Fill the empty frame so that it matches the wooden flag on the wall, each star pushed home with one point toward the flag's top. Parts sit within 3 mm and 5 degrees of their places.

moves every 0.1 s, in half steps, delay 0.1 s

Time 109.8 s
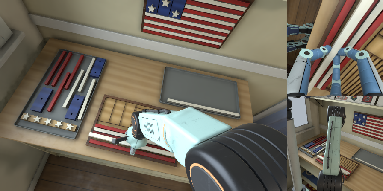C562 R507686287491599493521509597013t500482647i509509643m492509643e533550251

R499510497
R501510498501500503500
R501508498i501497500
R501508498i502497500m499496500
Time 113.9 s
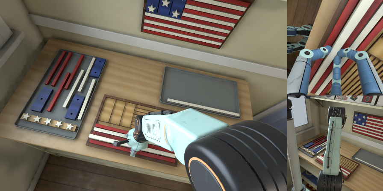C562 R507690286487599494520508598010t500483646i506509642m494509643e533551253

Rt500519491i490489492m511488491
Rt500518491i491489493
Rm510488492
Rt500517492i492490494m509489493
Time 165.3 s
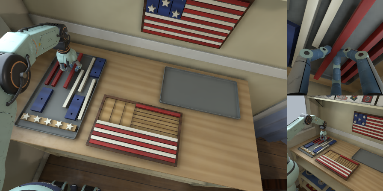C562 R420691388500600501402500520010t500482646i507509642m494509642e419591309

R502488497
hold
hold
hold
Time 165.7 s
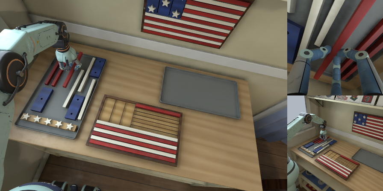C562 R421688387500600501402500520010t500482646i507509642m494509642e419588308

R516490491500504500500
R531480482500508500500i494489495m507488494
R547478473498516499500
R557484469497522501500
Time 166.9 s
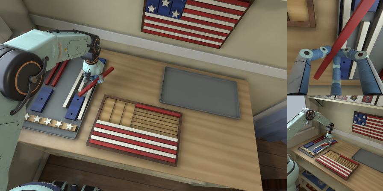C562 R461684365499600497427502568010t500482646i507508642m494508642e440573298

R576500459496532499500
R577500457496532499500
R578500459496532499500
R581500458498532499500t500515492i496489495m504488495
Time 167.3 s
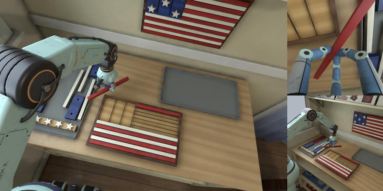C562 R477684355498600494446504584010t500482646i507508642m494508643e449572294

R581500458498532499500
R578498459496534499500
R580498460496534499500
R580500460498532499500t500518491i495489495m505488494
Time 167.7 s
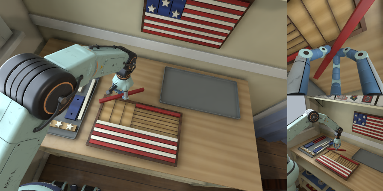C562 R493684347497600493466505594010t500481646i507508642m494508642e456572291

R583500459498532499500
R580498460496532499500
R579498457496532499500
R578500456498532499500
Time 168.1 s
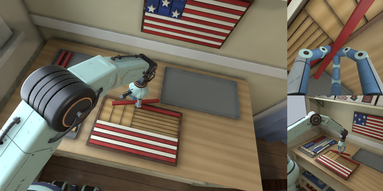C562 R513683337495600492493508599010t500481646i507508642m494508642e468576285

R578504456498532499500
R574506458496530499500
R557512469498522499500
R542516477498514499500
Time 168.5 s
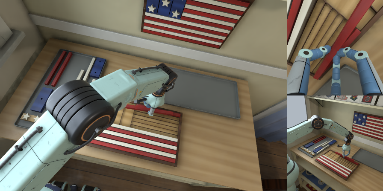C562 R528685328493599492514509599010t500481646i507508642m494508642e477582281

R534518482498510499500
R530520484500510500500
R522518488
R513516492
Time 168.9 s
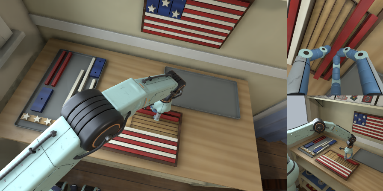C562 R535689324492599492521510597010t500481646i507508642m494508642e481587279

R505508496
hold
R500500500
Ri496488495m504487494
hold
R499502502501500498500
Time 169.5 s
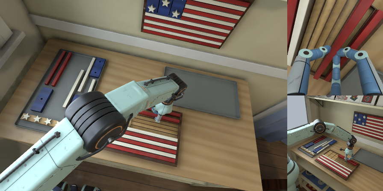C562 R535690324492599492521510597010t500481646i507507642m494507642e481588279

R499504502502500497500
R502504501504500498500
R502504501
hold
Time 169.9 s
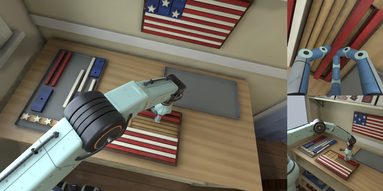C562 R536691324494600494521507597010t500481646i507507642m494507642e481587279

hold
R500500500
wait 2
R500500500502502501500i497489496m503487495
R498500499
R499502497
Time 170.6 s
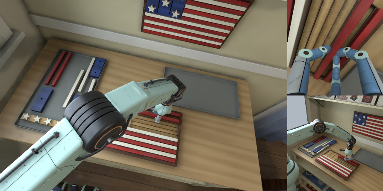C562 R536691324493600494522507597010t500481646i507507642m494507642e481587279

hold
R500504500
R500504500
hold
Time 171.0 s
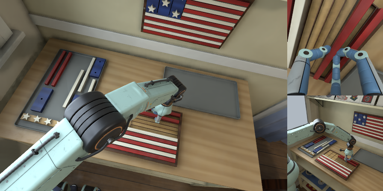C562 R536692324493600495522507597010t500481646i507507642m494507642e481587279

hold
R501500503502500501500
R501500503501500503500
hold
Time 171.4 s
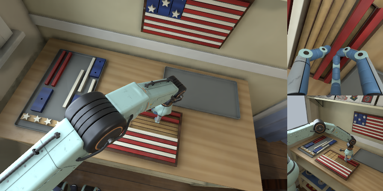C562 R535692324492600495522507597010t500481646i507507642m494507642e482588279

R502502501
hold
hold
hold
R499500497500498500500
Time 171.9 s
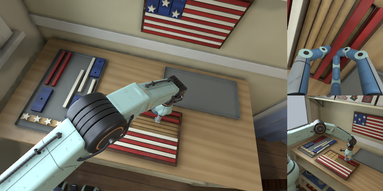C562 R536692325492600495522507597010t500481646i507507642m494507642e482588279

R501500496501498498500
R502502497i498488496m502487496
R503502499499500497500
hold
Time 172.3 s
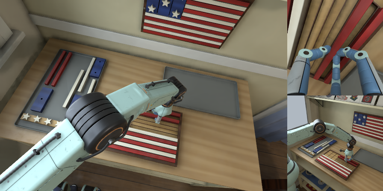C562 R536693324493600495521506598010t500481646i507507643m494507643e482588279

R500502500499500497500
R500504500499500497500
R500504500499500497500
R500502500499500497500i499489497m501487496
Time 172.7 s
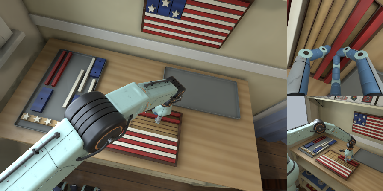C562 R536693324495600495521506598010t500481646i507507643m494507643e481587279

R500502500499500497500
hold
hold
R500500500498500499500
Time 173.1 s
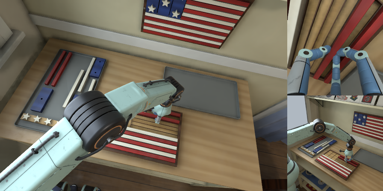C562 R536694324497600494521506598010t500481646i507507643m494507643e481587279

Rm500487496
R501502498498500499500
hold
hold
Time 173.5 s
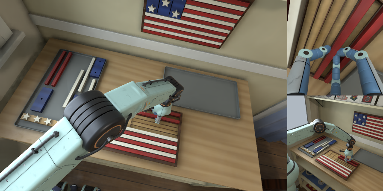C562 R536694324497600493521507597010t500481646i507507643m494507643e481587280

R500500500t500514494i498495498m502494498
Rt500505498i500497499m500497499
R500498500t500499500i501500500m499500500
R500496500t500497500i503501500m497501500
R500496500t500496499i505502500m496502500
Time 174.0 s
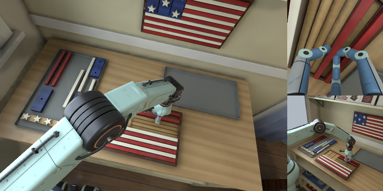C562 R536694324497600493521507597013t500479647i508508643m493508643e481587280

Rm496502500
Rt500498500
Rt500500501i502501501m496501501
Rm497501501
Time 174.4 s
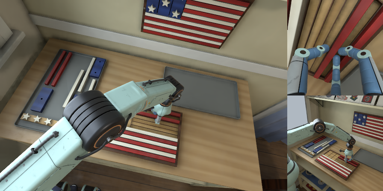C562 R536693324497600493521507597020t500476646i512510643m489510643e481587280

Rt500501500
Ri504501502m496501502
R500496500i505501502m495501502
R500488500t500499500i506501502m494501502
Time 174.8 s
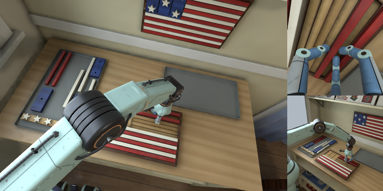C562 R536693324497600493521507597024t500477647i515511644m485511644e481587280

R500480500
R496472502i503501501
R482464509500494500500m498500501
R462458518500484500500
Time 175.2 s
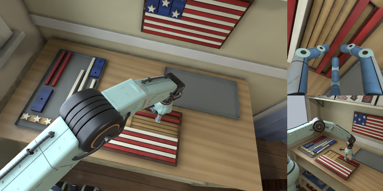C562 R535687325498600493520507598030t500476647i520512646m480512646e479582279

R441470528500478500500i501500501
R426488539502474501500
R418502546502472501500
R418506546502472501500
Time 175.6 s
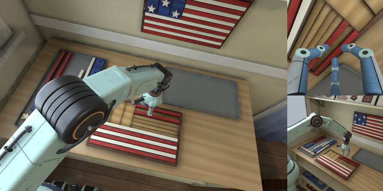C562 R520683333499600494501506600032t500476647i521512647m479512647e470575283

R417508541502472501500
R418504539502470501500
R418502539502472501500
R417500541501472503500
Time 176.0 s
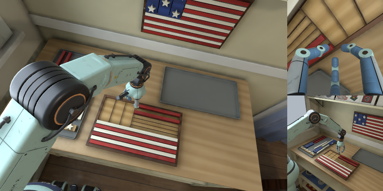C562 R504684341500600495481505598032t500476647i521512647m479512647e463572286

R421500543502472501500
R420502540502472501500
R418502539502472501500
R417502541502472501500
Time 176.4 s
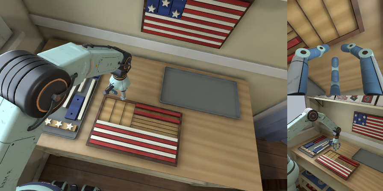C562 R484684351501600496458504591032t500476647i521512647m479512647e451570292

R418502544501472503500
R418502544501472503500
R419504542502472501500
R414502541502472501500
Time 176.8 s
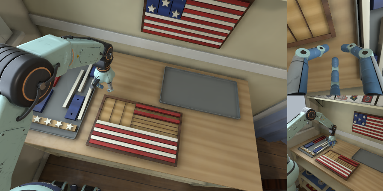C562 R466685361501600496440503580032t500476647i521512647m479512647e442571296

R414502541502472501500
R419504542502472501500
R419504542502470501500
R416504543502470501500
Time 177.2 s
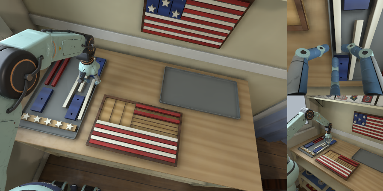C562 R447686370501600497424503565032t500476647i521512647m479512647e432575301

R414502541502472501500
R417500538502472501500
R416500540503472502500
R418500539502472501500
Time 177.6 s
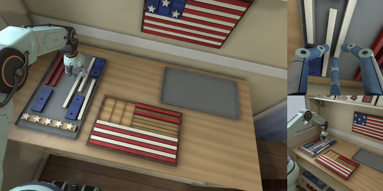C562 R428686379501600499412501547032t500476647i521512647m479512647e423580305

R417502541502472501500
R413504543502472501500
R421514539502474501500
R434528533502478501500
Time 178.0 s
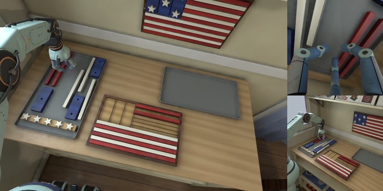C562 R412686387501600499404501529032t500476647i521512647m479512647e415587308

R454530525502486501500
R476520515502494501500
R491510506
hold
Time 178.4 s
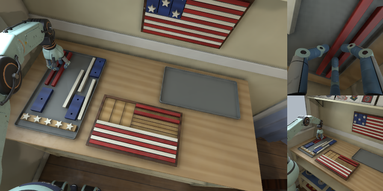C562 R404692392501600500402501520032t500476647i521512647m479512647e410597311

hold
hold
R501502498
R499506497501500503500
R498508499
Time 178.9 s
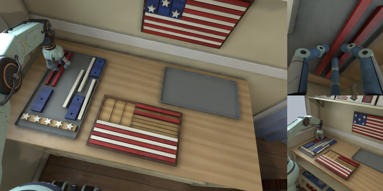C562 R404692391500600500402500521032t500476647i521512647m479512647e410598311

R500508500500500500500
R503506499
R504506501
R506506499
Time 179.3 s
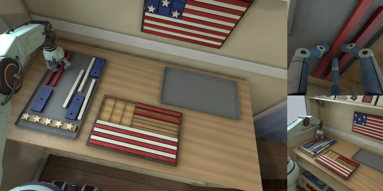C562 R404694391500600500402500521032t500476647i521512647m479512647e410598311

R504506498
R503506499
R502506501
hold
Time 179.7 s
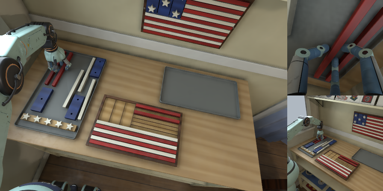C562 R405695391500600500402500521032t500476647i521512647m479512647e410599311

hold
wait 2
Rt500506500i495497500m504498500
hold
Rt500506500i495497500m504498500
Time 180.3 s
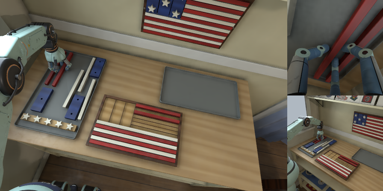C562 R405695391500600500402500521027t500479647i519511647m481511647e410599311

Rt500501499i498499499m501499499
Rt500507496i491495495m508495496
Rt500513494i485490491m515491492
Rt500517492i482488489m518489490
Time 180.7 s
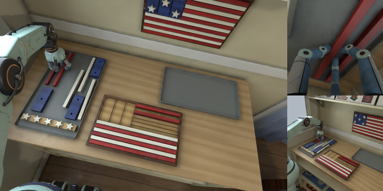C562 R405695391500600500402500521021t500481646i515510646m484510646e411599311

Rt500516493m514490491
Rt500516492
hold
hold
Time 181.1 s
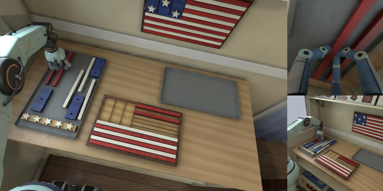C562 R405695391500600500402500521010t500482646i506508643m493508642e410599311

R500494500
R500486500
R500482500
R499482497
R502478494
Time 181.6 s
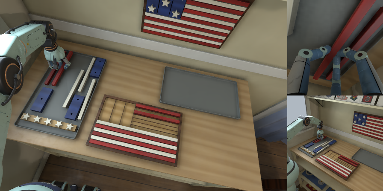C562 R405692391500600500402500521010t500482646i506508643m493508642e411597310

R504472493
R503480495
R501492498
hold
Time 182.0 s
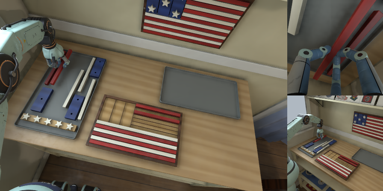C562 R405688390500600500402499521010t500482646i506508643m493508642e411593309

hold
R514490490500504500500
R529480481500508500500
R545478472499514502500
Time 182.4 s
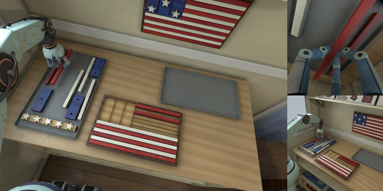C562 R408686388500600500403500524010t500482646i506508643m493508642e413589308

R557482466499522502500
R567490461497526501500
R572498457497526501500
R576502455497526501500
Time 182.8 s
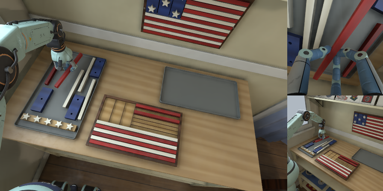C562 R422684380498600500409499541010t500482646i506508643m493508642e420579304

R578500456497528501500
R578496456497528501500
R578494456497528501500
R578496456498526499500
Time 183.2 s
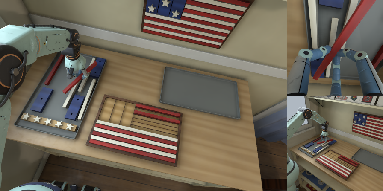C562 R437683371498600499418499557010t500482646i506508643m493508642e427573301

R578498456498526499500
R578500456497528501500
R578500459499528502500
R579502457499528502500
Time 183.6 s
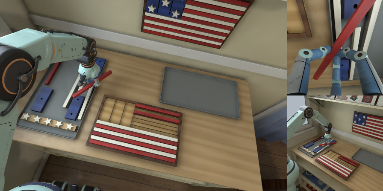C562 R454683361497600498431499573010t500482646i506508642m493508642e436569296

R577500457497526501500
R576500455497526501500
R574500454498526499500
R573500455498528499500
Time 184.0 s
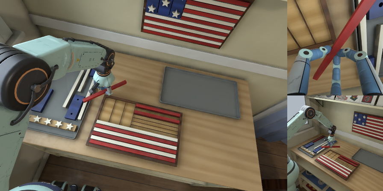C562 R473683350495600498450499586010t500482646i506508642m493508642e447566290

R573502455497528501500
R575502456497526501500
R578500456497526501500
R579498454499528502500
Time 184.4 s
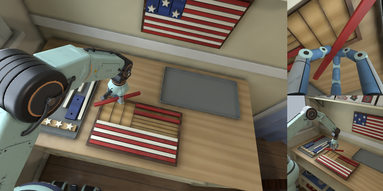C562 R488684342494600498466500594010t500482646i506508642m493508642e454566287

R576498455500528500500
R576498455498528499500
R576498455497526501500
R578500456497526501500
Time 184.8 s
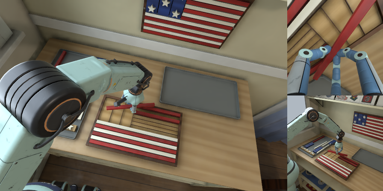C562 R507683330493600498489501599010t500482646i506508642m493508642e465567280

R579500457498528499500
R578500456497528501500
R575500456497526501500
R558510464500520500500
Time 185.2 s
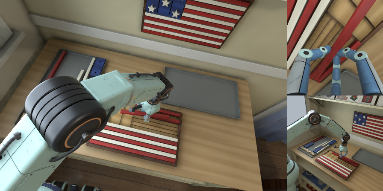C562 R524683321492600498510503599010t500482646i506508642m493508642e475571275

R539520473500512500500
R531524480498510499500
R527524485498510499500
R522520488
